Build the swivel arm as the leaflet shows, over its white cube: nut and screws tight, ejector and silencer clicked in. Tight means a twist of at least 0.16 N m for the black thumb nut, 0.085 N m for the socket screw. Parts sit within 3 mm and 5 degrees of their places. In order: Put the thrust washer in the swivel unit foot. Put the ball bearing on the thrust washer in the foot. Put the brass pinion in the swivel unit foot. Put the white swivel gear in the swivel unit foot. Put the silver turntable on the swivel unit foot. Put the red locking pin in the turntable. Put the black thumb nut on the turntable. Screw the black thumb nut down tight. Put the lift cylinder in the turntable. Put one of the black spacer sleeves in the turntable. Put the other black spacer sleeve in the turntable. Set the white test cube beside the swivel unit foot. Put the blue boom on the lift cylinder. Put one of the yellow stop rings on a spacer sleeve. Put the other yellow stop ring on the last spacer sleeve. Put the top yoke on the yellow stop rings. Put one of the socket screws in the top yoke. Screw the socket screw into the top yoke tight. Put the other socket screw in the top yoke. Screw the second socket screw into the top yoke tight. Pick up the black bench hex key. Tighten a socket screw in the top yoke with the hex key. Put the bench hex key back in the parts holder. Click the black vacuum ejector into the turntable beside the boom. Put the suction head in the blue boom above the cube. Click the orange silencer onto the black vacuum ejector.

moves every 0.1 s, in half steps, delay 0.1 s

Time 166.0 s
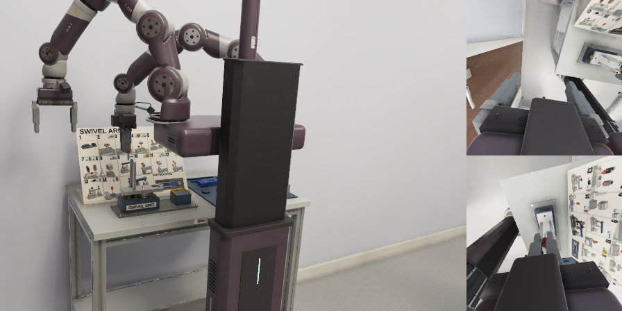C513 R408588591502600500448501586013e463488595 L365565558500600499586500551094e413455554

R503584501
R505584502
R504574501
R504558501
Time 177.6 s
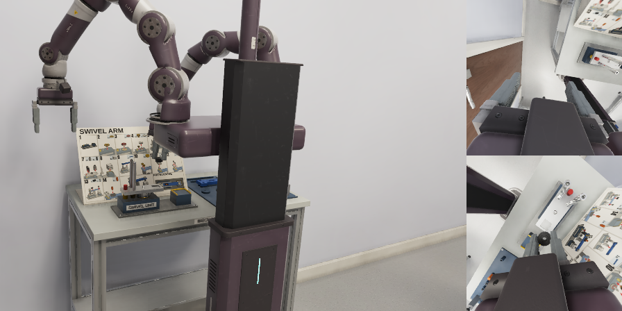C513 R434594609495596472402501520026e483488613 L366565558500600499586501551094e413456554

R456526464499486503500
R485558488
R500572500499500503500
R504574501
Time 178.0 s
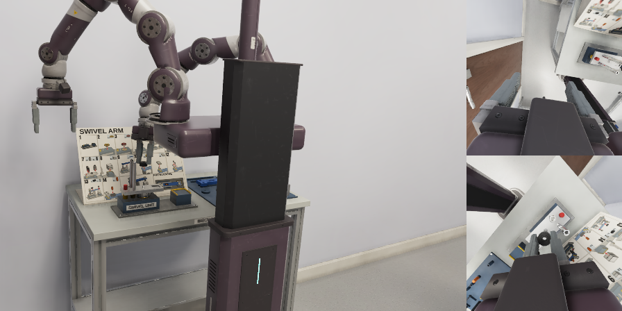C513 R424599601498596471400501508026e475496610 L365565558500600499586500551094e413456554

R502564499
R502550499
R504528499
hold
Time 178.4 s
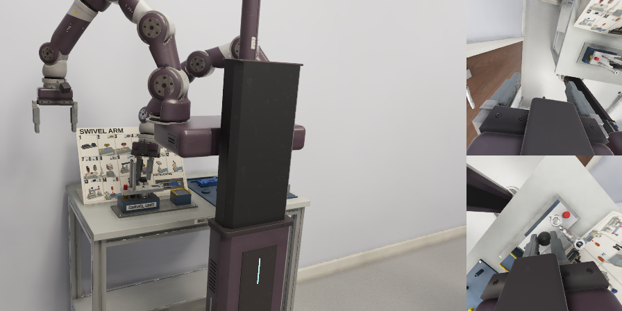C513 R424613601498595470400500508026e471507611 L365565558500600499586500551094e413456554

R503500501
hold
hold
R502502499
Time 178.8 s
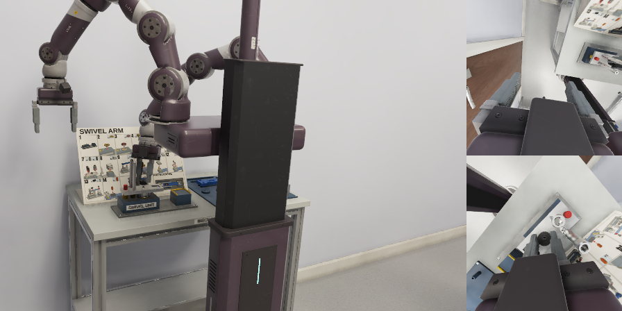C513 R424615601498596471400500508026e471508611 L366565558500600499586500551094e413456554

R504508499
R504510499
R502508499
hold
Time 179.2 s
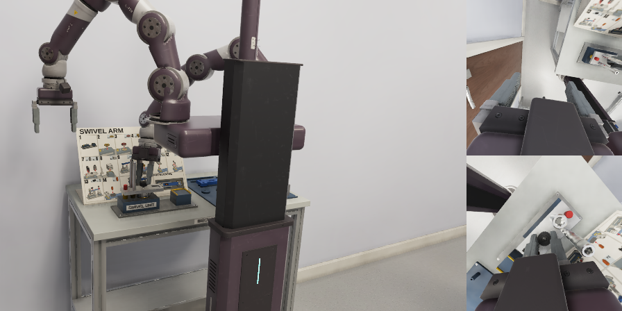C513 R424617601498596470400500508026e471509611 L365565558500600499586500551094e413456554

hold
hold
R502500499500532500500
R502500499500568500500
